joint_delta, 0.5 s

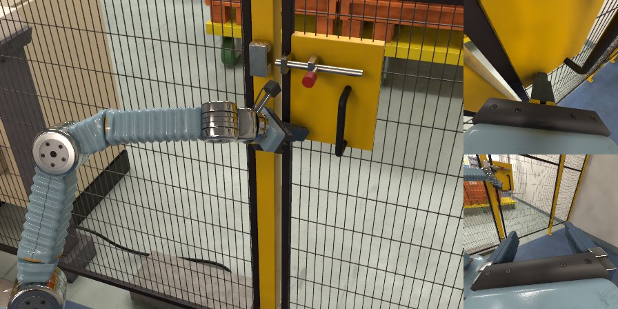R joints -10 -31 -31 112 52 71 74, 350 -299 975, 62 78 -7, 77 -58 27, 94. L joints 34 3 19 78 113 -48 42, 520 608 956, 51 73 -46, 74 -64 -20, 0. Torso joints 253. Camera 800 -362 1621, -34 74 -58, 92 39 -5

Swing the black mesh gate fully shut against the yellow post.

R500500501501500499500500 L515515488469529520469501
